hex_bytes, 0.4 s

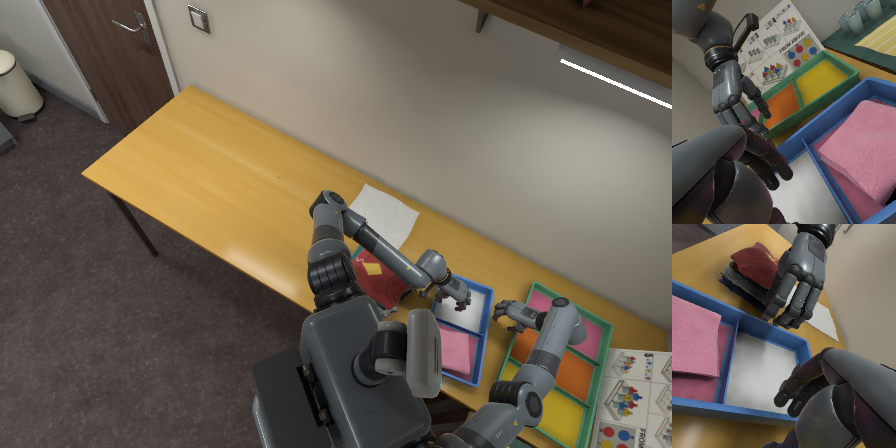R 701 1195 349, 0 100 1, -68 -1 74, 35, tips 16 21 124, 26 73 125, 6 73 125, -15 73 121. L 520 1192 410, 13 99 -5, -93 14 34, 43, tips 17 -17 124, 26 -76 125, 6 -77 125, -15 -77 121. Base. Camera 2115, 10 86 50, 99 -11 0

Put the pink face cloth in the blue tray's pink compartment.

8147DD825800821817A188008008008008008008008008008008008008008008008008008008B8800800800800800800800800800800800800800800800
